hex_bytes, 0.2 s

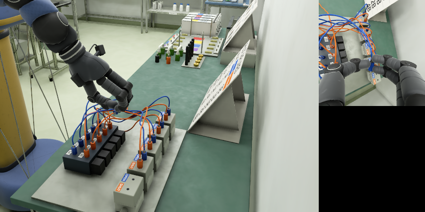R -100 388 678, 53 84 11, 75 -41 -52, 3, tips 0 -15 159, 15 9 160, -15 13 161. Camera 622, 1 49 87, 100 -2 0

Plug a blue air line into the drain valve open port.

66E93284C74F8FBB88FFF800800800800800800800800800
